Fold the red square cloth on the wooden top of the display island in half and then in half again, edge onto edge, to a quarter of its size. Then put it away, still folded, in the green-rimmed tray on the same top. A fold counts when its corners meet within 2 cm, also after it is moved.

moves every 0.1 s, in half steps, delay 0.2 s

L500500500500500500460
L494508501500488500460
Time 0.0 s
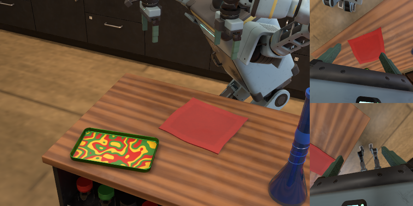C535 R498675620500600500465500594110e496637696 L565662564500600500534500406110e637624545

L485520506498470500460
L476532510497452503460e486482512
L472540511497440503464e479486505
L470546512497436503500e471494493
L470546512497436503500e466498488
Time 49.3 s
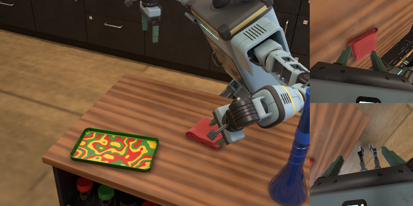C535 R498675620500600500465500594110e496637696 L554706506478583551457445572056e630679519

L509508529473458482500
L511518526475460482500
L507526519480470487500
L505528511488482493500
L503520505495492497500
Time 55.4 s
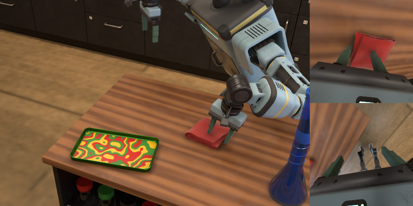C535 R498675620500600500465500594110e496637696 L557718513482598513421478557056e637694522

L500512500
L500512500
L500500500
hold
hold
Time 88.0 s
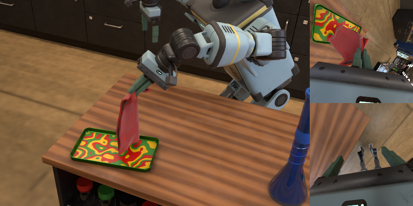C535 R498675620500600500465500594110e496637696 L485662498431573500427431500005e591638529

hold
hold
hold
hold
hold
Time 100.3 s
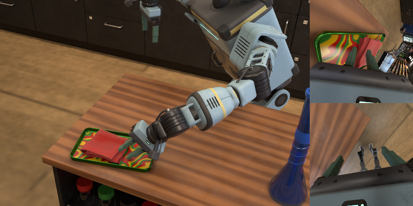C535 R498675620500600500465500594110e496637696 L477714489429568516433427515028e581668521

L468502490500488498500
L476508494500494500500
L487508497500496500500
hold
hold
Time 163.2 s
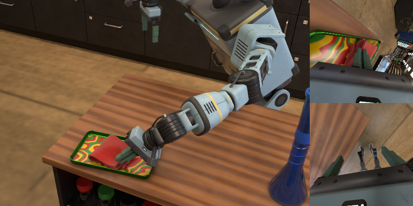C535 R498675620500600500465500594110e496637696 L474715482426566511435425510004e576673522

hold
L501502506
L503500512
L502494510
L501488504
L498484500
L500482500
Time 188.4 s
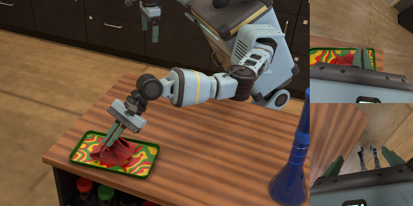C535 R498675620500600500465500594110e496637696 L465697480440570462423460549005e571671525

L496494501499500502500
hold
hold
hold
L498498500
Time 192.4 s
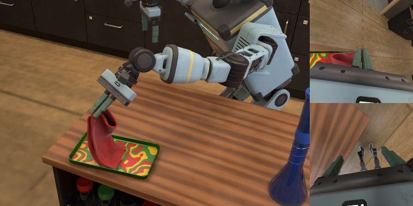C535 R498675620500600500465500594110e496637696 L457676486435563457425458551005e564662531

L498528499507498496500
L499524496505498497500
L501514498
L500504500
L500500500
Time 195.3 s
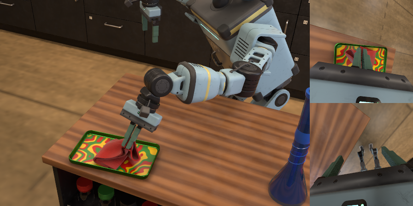C535 R498675620500600500465500594110e496637696 L481697477458585469413471540005e574666524

L504506548518498489500
L506512548520498489500e487504505
L508516546520498489500
L508520533518498489500
L505520521514498490500
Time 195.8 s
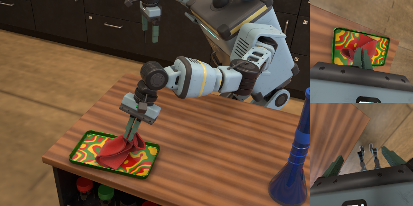C535 R498675620500600500465500594110e496637696 L483699490466592482410473534005e572666525

L503516512509498494500
hold
hold
hold
hold
hold
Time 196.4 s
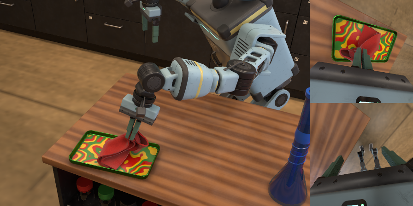C535 R498675620500600500465500594110e496637696 L483702493470595488408475532005e570666526

L500500498
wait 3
L504514501505500497500
L511528501509500496500
L511534495507500496500
L511530487505500497500
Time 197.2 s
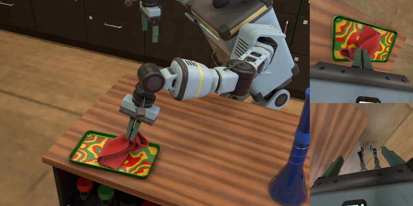C535 R498675620500600500465500594110e496637696 L484704493471595491408476531005e569667526

L508524475501500496500
L506520466495500497500
L501518456490500501500
L500518452484500502500
L500516452482500503500
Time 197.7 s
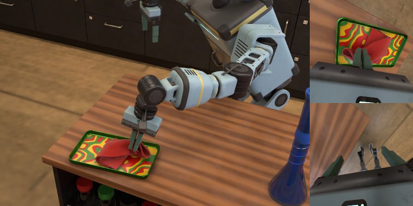C535 R498675620500600500465500594110e496637696 L486711487474596491408478531005e568670527

L499516457483500504500
L499514465487500505500e505514495
L498512476490500502500e502516500
L499508488494500501500
hold
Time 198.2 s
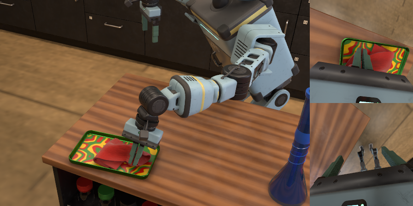C535 R498675620500600500465500594110e496638696 L486715476471593479408479534005e568672526

hold
hold
hold
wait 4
L495476505497500503500
L492450510492500508500
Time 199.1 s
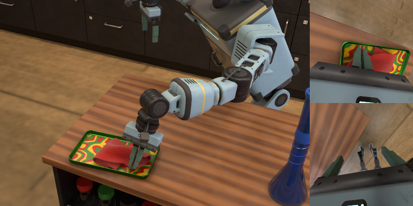C535 R498675620500600500465500594110e496637696 L486716475470593477408479534005e568673526

L487428514488502511500
L482418517487504516500
L476412521486504518500
L475414523484504519500e517476496
L472414526486504518500e513482501
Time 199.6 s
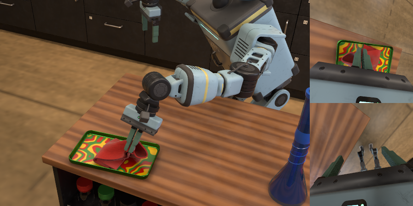C535 R498675620500600500465500594110e496637696 L482697478459586468412473539005e574666524

L473414525487504520500e508480500
L479412524488504518500e507476502
L487410522489506513500e503474505
L496412524492506510500
L503416528
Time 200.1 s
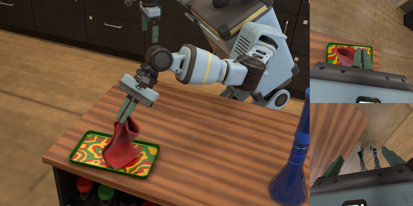C535 R498675620500600500465500594110e496637696 L476676484447575460418465545005e576661524

L518420539502500500500
L531430550507496494500
L544450557510494491500
L551470561513494486500e515480502
L555486562514494484500e514490498
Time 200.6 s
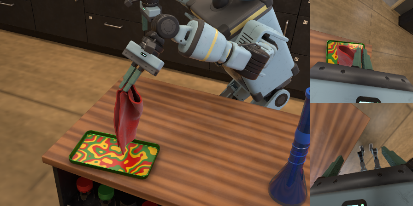C535 R498675620500600500465500594110e496637696 L482654496447575461418465544005e578650527

L554496567516492483500
L557500570518492483500
L562502571518494481500
L563504570517494479500e519478503
L565504568519494477500e527466508
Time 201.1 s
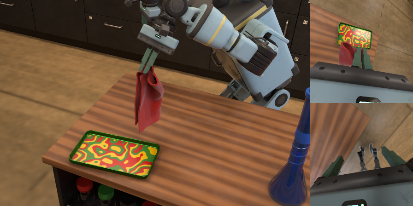C535 R498675620500600500465500594110e496637696 L497652515461587470411472535005e583647527

L566504566517494477500e532460510
L568504565515494480500e531466509
L569506561515494480500e533472508
L569508559515496478500e535472509
L572512556513496478500e537472509
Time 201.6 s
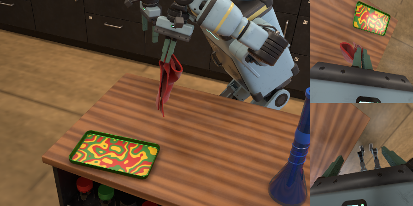C535 R498675620500600500465500594110e496637696 L513653531477595480405483528005e590640528

L572512554511496479500e539476508
L563512544510498481500e535480508
L550512533509498485500e526486506
L527506518e516492504
hold
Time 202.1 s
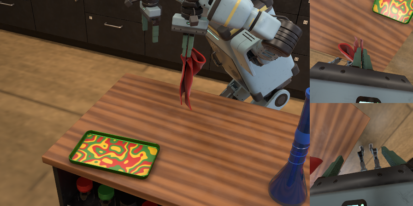C535 R498675620500600500465500594110e496637696 L532656545496599489403499524005e601632531

hold
L498500500500500498500
hold
L500500500
hold
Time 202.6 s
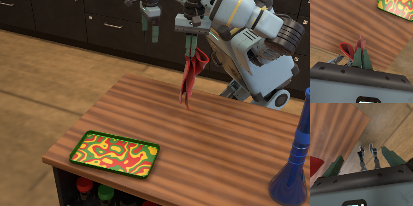C535 R498675620500600500465500594110e496638696 L533656546498599490403500524005e602632531

hold
hold
hold
hold
hold
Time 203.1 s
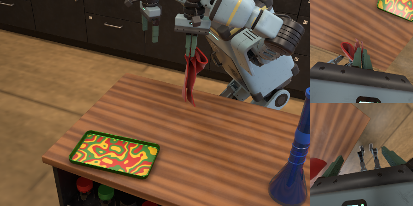C535 R498675620500600500465500594110e496638696 L533656546498599490403500524005e602632531

hold
hold
hold
hold
hold
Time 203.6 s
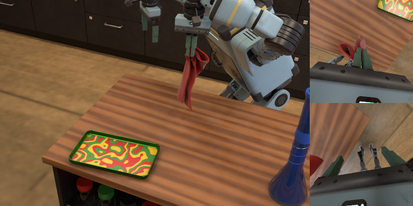C535 R498675620500600500465500594110e496638696 L533656546498599490403500524005e602632531

hold
hold
hold
hold
hold
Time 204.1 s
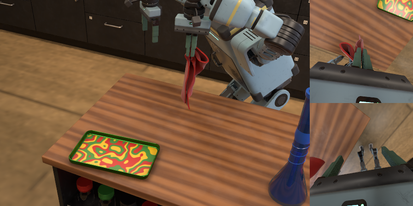C535 R498675620500600500465500594110e496638696 L533656546498599490403500524005e602632531

hold
hold
hold
hold
hold
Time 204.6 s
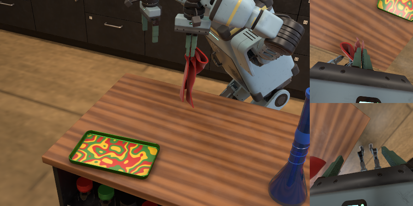C535 R498675620500600500465500594110e496638696 L533656546498599490403500524005e602632531

hold
hold
hold
hold
hold
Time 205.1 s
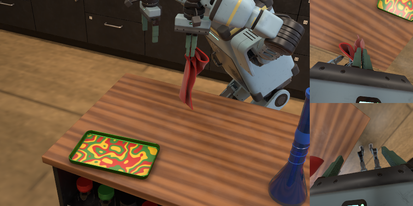C535 R498675620500600500465500594110e496638696 L533656546498599490403500524005e602632531

hold
hold
hold
hold
hold
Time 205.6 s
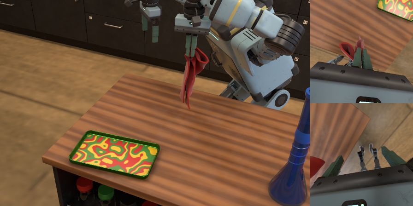C535 R498675620500600500465500594110e496638696 L533656546498599490403500524005e602632531

hold
hold
hold
hold
hold
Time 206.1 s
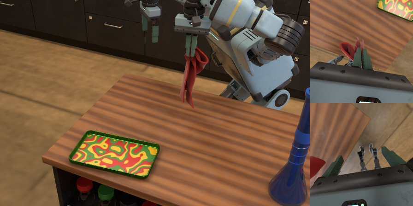C535 R498675620500600500465500594110e496638696 L533656546498599490403500524005e602632531

hold
hold
hold
hold
hold
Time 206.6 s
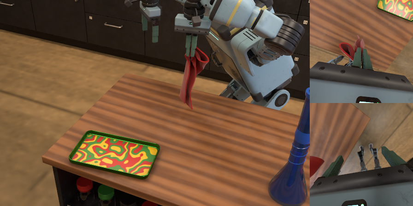C535 R498675620500600500465500594110e496638696 L533656546498599490403500524005e602632531

hold
hold
hold
hold
hold
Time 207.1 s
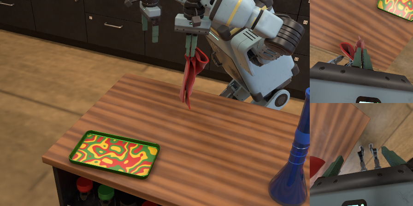C535 R498675620500600500465500594110e496638696 L533656546498599490403500524005e602632531

hold
hold
hold
hold
hold
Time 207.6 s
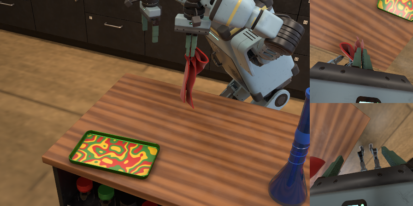C535 R498675620500600500465500594110e496638696 L533656546498599490403500524005e602632531

hold
hold
hold
hold
hold
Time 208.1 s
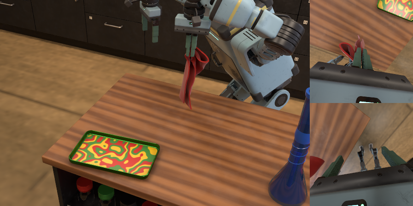C535 R498675620500600500465500594110e496638696 L533656546498599490403500524005e602632531

hold
hold
hold
hold
hold
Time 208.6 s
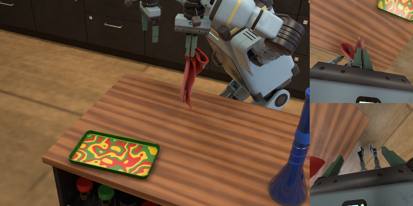C535 R498675620500600500465500594110e496638696 L533656546498599490403500524005e602632531

hold
hold
hold
hold
hold
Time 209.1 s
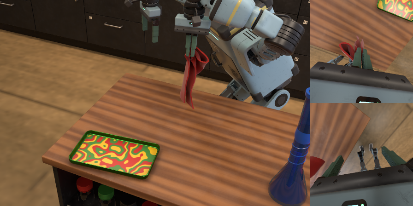C535 R498675620500600500465500594110e496638696 L533656546498599490403500524005e602632531

hold
hold
hold
hold
hold
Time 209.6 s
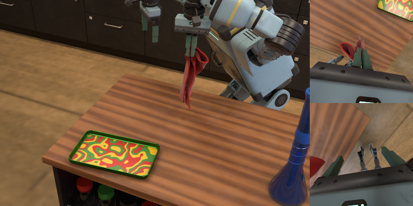C535 R498675620500600500465500594110e496638696 L533656546498599490403500524005e602632531

hold
hold
hold
hold
L500516498
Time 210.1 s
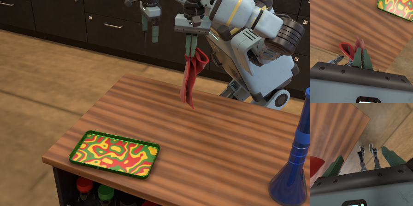C535 R498675620500600500465500594110e496638696 L533656546498599490403500524005e602632531

L499534496e507506494
L493546496
L483550496500502498500
L472552495
L464548495499500496500
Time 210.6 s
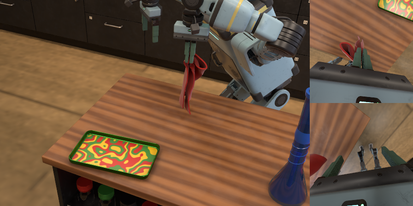C535 R498675620500600500465500594110e496637696 L532663545498599490403500524005e603633530

L460546496
L460544496499500496500
L460542496
L458542496500500498500e460508504
L455540495500498498500e456510505
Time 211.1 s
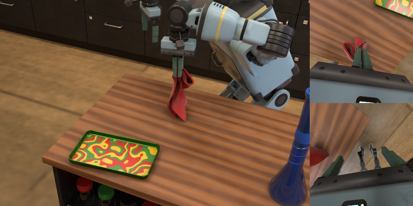C535 R498675620500600500465500594110e496637696 L522676544501599489403504524005e595635530

L455542495499500496500e454510508
L458542496499500496500
L460540498499500496500
L464534497
L474526496500500498500
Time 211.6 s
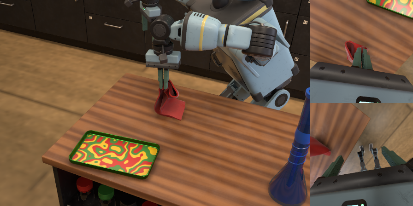C535 R498675620500600500465500594110e496637696 L509688542505599489403508523005e581637532

L487514497
L496504499
hold
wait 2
L509480502
L517460504499500502500
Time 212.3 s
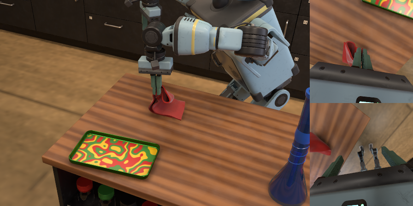C535 R498675620500600500465500594110e496637696 L505692542506599489403508523005e577638533

L528442505499500504500
L535434501501500504500e538486494
L539430498503500503500e541490492
L542432495501500504500
L546430492501500504500
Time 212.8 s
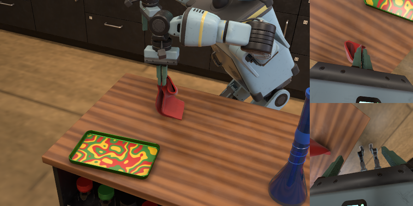C535 R498675620500600500465500594110e496637696 L511681543503599488403506523005e584635533

L547432492501500504500
L551438489501500504500
L554448486e552486501
L561460482e561482505
L566470477e568484507
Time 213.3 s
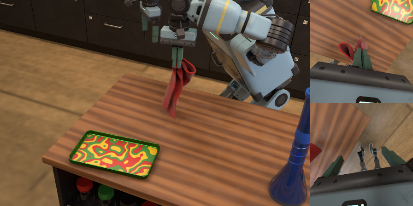C535 R498675620500600500465500594110e496637696 L525662540498599490403501524005e599631532

L571480471e571492504
L575486469500498500500e573500502
L575492469e573506502
L573500471e569510503
L562504476e559512504
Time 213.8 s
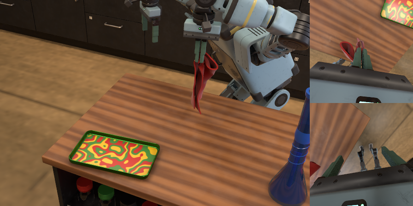C535 R498675620500600500465500594110e496637696 L543655534497599490403500524005e618629533

L546504480e544510503
L524502490e523504502
L507500496e507500502
hold
hold
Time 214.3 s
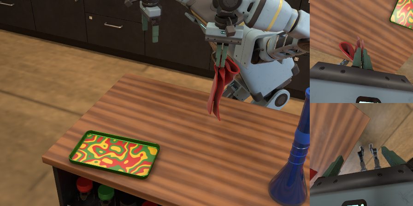C535 R498675620500600500465500594110e496637696 L556656529497599490403500523005e628632534

L500500500
hold
hold
hold
hold
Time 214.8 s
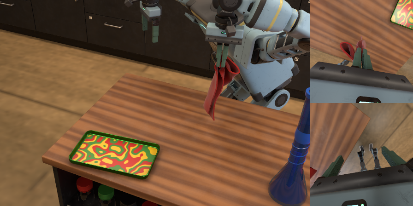C535 R498675620500600500465500594110e496637696 L556656529498599490403500523005e628632534

hold
hold
hold
hold
hold
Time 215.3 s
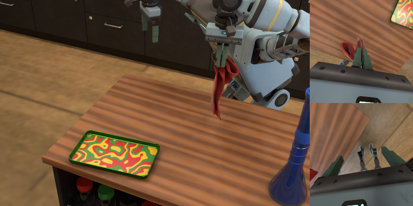C535 R498675620500600500465500594110e496637696 L556656529498599490403500523005e628632534

hold
hold
hold
hold
hold
